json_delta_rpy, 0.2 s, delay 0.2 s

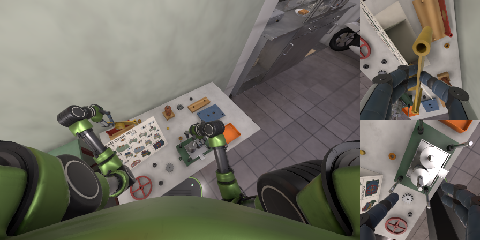R 377 -90 291, -2 2 -100, -47 -88 0, 71, tips 0 -45 145, 12 44 147, -12 44 147. L 464 419 369, 9 -19 -98, 99 9 8, 0, tips 0 6 144, 12 -8 146, -12 -9 146. Base. Head 0 60. Camera 100 2 1024, 50 0 -87, 0 -100 0

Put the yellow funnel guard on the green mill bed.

{"right": {"position": {"x": 0.1, "y": -0.3, "z": -0.1}, "grip": 0.58}, "left": {"position": {"x": -7.6, "y": -28.3, "z": -4.1}, "rotation": {"roll": 1.5, "pitch": 1.3, "yaw": -7.0}}}
